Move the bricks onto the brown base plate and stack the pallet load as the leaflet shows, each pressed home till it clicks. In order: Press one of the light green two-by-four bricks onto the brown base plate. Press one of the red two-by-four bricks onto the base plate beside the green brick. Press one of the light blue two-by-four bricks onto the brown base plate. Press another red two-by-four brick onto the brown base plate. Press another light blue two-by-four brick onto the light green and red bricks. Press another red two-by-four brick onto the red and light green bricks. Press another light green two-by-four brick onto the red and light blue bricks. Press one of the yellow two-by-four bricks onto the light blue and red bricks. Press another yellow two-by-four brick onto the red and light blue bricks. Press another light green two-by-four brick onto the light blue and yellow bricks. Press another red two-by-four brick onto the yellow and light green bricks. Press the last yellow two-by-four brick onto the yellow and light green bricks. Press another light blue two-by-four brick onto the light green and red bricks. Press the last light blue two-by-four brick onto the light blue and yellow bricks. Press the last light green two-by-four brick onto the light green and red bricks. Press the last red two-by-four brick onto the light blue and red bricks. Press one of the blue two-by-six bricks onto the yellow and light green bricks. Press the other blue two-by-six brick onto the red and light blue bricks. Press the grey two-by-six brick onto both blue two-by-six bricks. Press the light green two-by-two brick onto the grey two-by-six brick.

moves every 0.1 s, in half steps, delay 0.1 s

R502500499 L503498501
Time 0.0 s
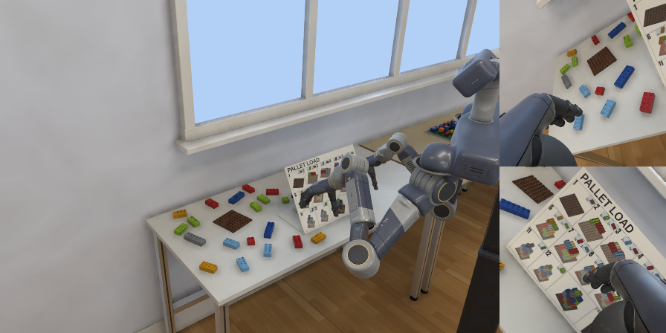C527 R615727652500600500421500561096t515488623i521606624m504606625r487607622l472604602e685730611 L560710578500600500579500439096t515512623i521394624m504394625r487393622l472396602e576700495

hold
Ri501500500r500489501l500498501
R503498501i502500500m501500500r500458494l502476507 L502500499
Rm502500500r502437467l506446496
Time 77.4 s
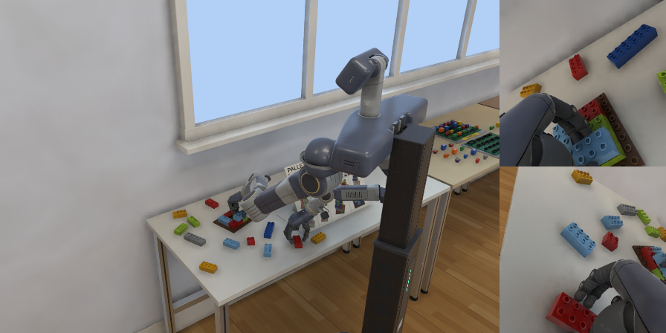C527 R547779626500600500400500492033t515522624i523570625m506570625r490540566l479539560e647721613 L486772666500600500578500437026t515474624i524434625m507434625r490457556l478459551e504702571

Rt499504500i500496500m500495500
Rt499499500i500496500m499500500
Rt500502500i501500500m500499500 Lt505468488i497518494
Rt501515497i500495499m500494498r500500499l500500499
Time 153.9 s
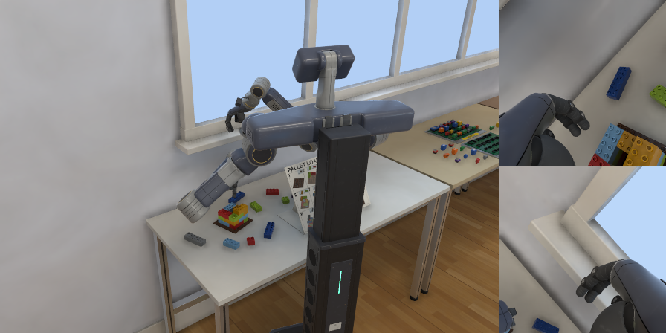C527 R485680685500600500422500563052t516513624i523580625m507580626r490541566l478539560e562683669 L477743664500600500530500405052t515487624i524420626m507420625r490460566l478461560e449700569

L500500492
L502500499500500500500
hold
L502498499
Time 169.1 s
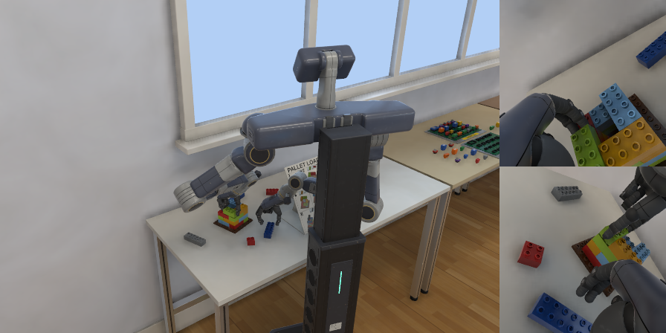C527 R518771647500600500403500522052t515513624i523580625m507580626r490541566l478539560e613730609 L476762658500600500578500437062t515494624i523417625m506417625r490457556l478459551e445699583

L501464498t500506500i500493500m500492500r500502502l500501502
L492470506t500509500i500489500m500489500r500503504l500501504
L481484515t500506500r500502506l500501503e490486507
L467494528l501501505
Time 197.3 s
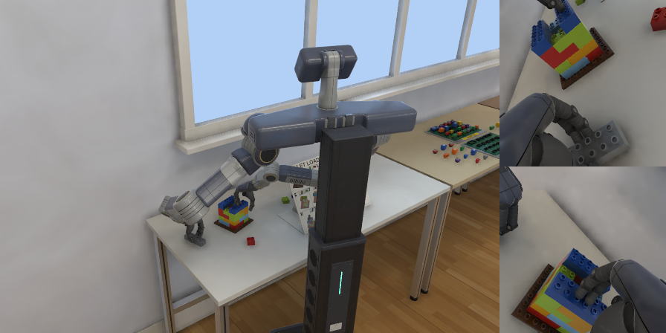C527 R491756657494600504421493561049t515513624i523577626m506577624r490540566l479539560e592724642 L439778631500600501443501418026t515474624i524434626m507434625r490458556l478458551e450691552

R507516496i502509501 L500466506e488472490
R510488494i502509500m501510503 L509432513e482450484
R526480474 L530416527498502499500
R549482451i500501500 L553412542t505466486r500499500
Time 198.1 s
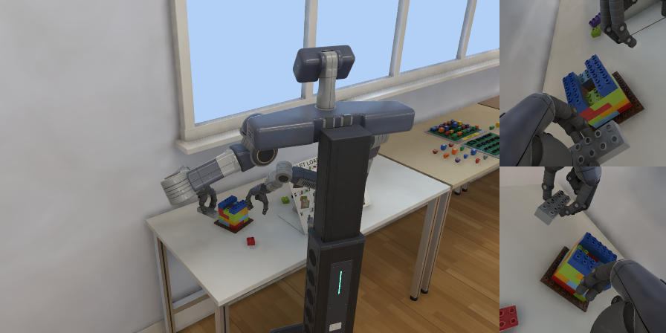C527 R509752639499600500421499561053t515513624i524581626m506582626r490540566l479539560e604730628 L458749648500600500441500419026t515474624i524434626m507434625r490457556l478458551e439672556

R550508448 L591472577e465482590
R540508459 L589492575501502498500e470488600
R525504476 L575510558501502498500
L555520540500502500500
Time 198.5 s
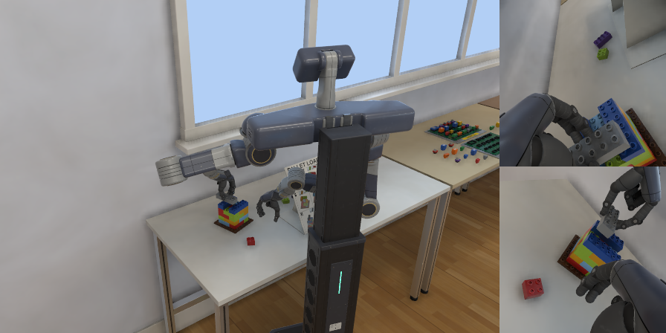C527 R518753630500600500421500561052t515513624i524580625m506580625r490540566l479539560e612731616 L476747664500600499439500421026t515474624i524434626m507434625r490457556l478458551e433669577

L528522520
R501502498 L509518505
hold
hold
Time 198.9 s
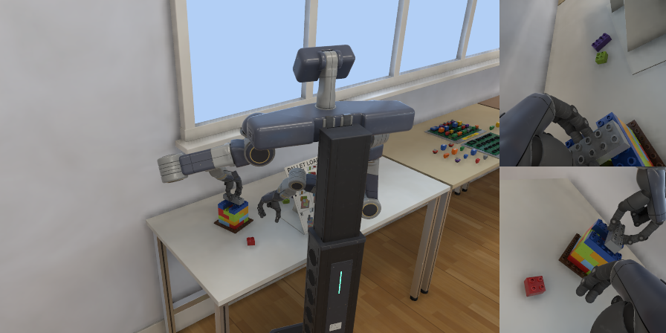C527 R517753630500600500421500561052t515513624i524580625m506580625r490540566l479539560e612731616 L479750667500600499439500421026t515474624i524434626m507434625r490457556l478458551e433671581

hold
hold
hold
hold
L499506498502502499500
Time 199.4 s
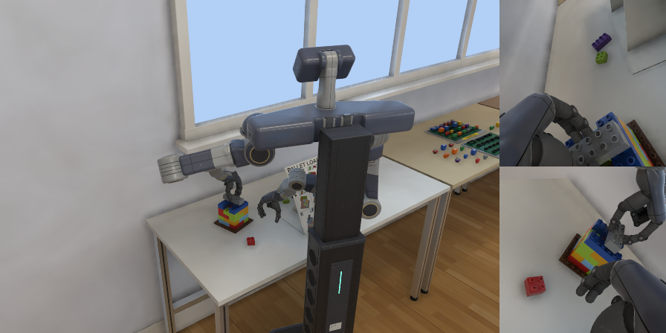C527 R518753630500600500421500561052t515513624i524580625m506580625r490540566l479539560e612731616 L479750667500600500439500421026t515474624i524434626m507434625r490457556l478458551e433671581

L496510499504502495500
L498510499
L501508498
L502504499
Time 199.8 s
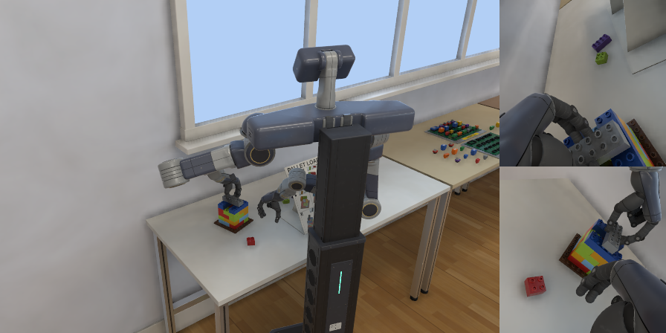C527 R518753630500600500421500561052t515513624i524580625m506580625r490540566l479539560e612731616 L479753667503600501438503422026t515474624i524434626m507434625r490457556l478458551e434675579

L502502499
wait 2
L502510499
L502518499
L502524499
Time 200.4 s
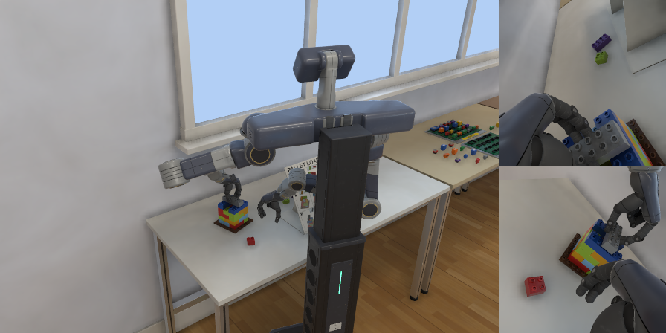C527 R518753630500600500421500561052t515513624i524580625m506580625r490540566l479539560e612730616 L479753667503600502438503422025t515475624i524435625m507434624r490457556l478458551e434676580

L501532498e502512507
hold
L501522496
hold
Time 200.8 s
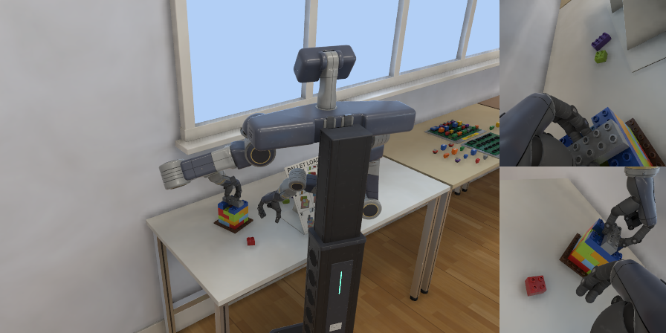C527 R518753629500600500421500561052t515513624i524580625m506580625r490540566l479539560e612731616 L479755667503600502438503421025t515476624i524436625m507435624r490457556l478458551e434676580

hold
L501508496t501481495i499509498m499507498
L501498496t500501500i500501500m500501500
L501496498t500502500i500499500m500499500
L501490498t500502500i500498500m500498500
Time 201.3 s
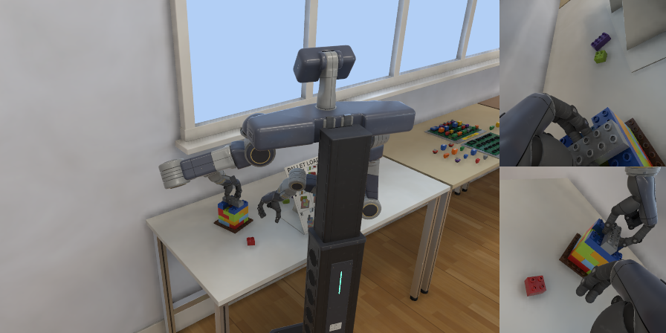C527 R518754630500600500421500561052t515513624i524580625m506580625r490540566l479539560e612731616 L479754667503600501438503422029t515478624i524434625m507434624r490457556l478458551e434675580

L503462497499500502500t500502500i500496500m500497500
L508432500499502502500t500506500i500492500m500492500r500501502l500501501
L527422516499508502500t500509500i500488500m500488501r500500504l501503503e489452530
L552434531499516502500r500501504l500501504e490456559
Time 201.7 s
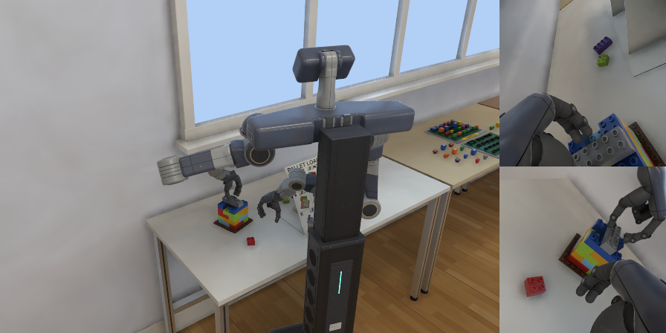C527 R517753630500600500421500561052t515513624i524580625m506580625r490540566l479539560e612731616 L479747667502600501438502422036t515480624i524430626m507430624r490457557l478458551e433671580

L576476548499522502500t500503500r500503504l500500505
L593518561499526502500r500502504l501501504
L596542564499528502500i500499500r500501505l501500503e528540622
L593552559500528500500e539544613
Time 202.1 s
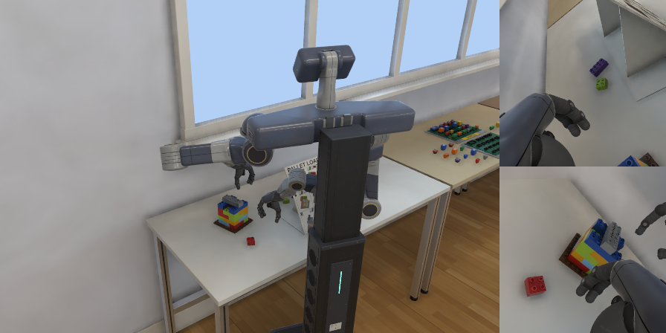C527 R518753630500600500421500561052t515513624i524580625m506580625r490540566l479539560e612731616 L497742679500600500424500435052t515487624i524420625m507420625r490460563l478460557e435670606

L592556557502526501500l500500502e550548603
L592556557502526501500e564552599
L592556559502526501500e574552591
L592558559502526501500e585552584
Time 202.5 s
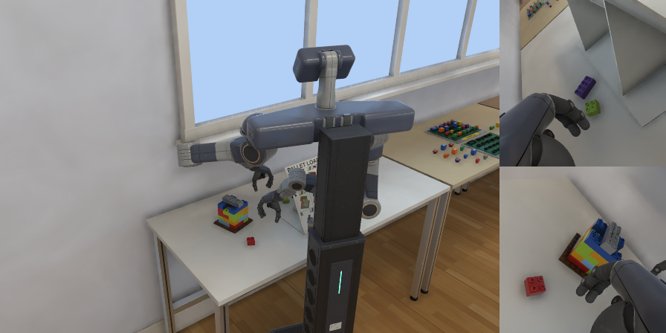C527 R518753630500600500421500561052t515513624i524580625m506580625r490540566l479539560e612730616 L517754692500600499412500452052t515487624i524420625m507420625r490460566l478460559e448681628

L592558559502526499500e596550579
L588556558502526499500e605544571
L570548547502520501500
L551538533502514501500
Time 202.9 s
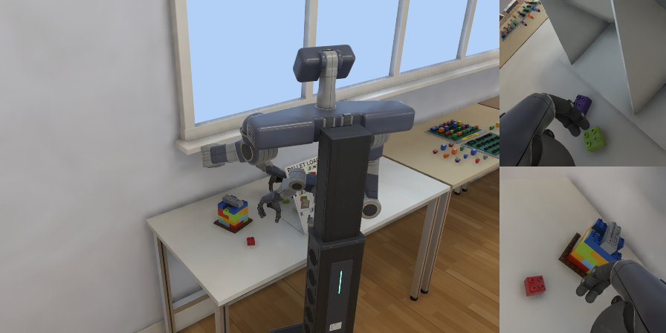C527 R518753630500600500421500561052t515513624i524580625m506580625r490540566l479539560e612731616 L536767705500600499405500470052t515487624i524420625m507420625r490460566l478460559e470690643

L526520518502508501500
L507506504
L498498499502500499500
hold
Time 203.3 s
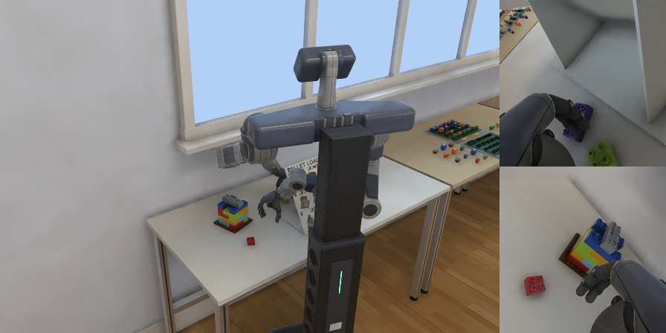C527 R518753630500600500421500561052t515513624i524580625m506580625r490540566l479539560e612731616 L541771709500600499403500475052t515487624i524420625m507420625r490460566l478460559e476692645

hold
hold
hold
L501500498
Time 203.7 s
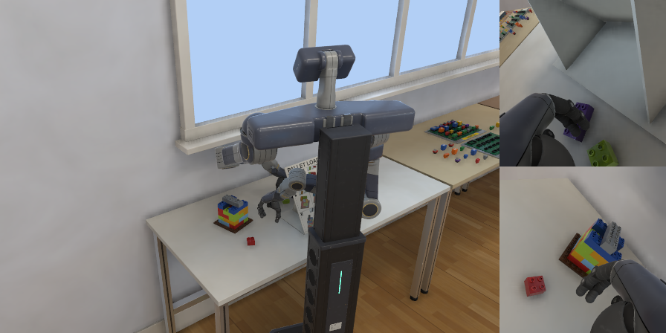C527 R518753630500600500421500561052t515513624i524580625m506580625r490540566l479539560e612731616 L541771709500600500403500475052t515487624i524420625m507420625r490460566l478460559e475692645

hold
hold
hold
L501516498t500495500i500505500m500505500
L499532498
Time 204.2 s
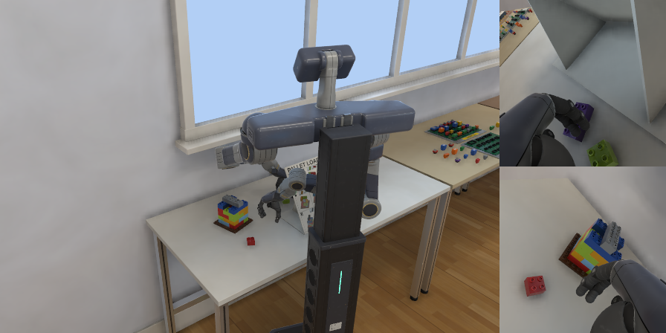C527 R518753630500600500421500561052t515513624i524580625m506580625r490540566l479539560e612731616 L541773709500600500403500475050t515486624i524421626m507421625r490460566l478460559e476693645

L501534498500502500500t500495500i500505500m500505500
L500528500t500496500i500505500m500505500
L501516498t500496500i500505500m500505500
Lt500496500i500506500m500505500
